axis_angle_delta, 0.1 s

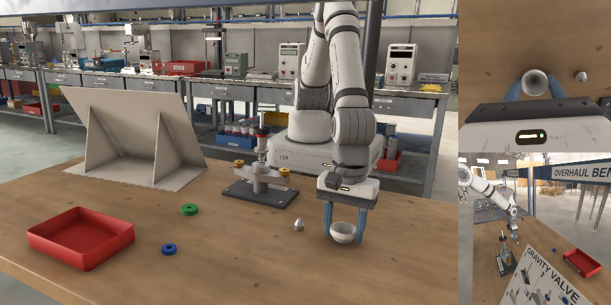R 576 265 21, 0 0 -100, 2 -100 0, 53. Base. Camera 1275 421 420, -81 -50 -31, -52 85 -1

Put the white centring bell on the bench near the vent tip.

position: 0.1 0.0 -0.2; gripper: 5.0
base: 0.0 0.0 0.0
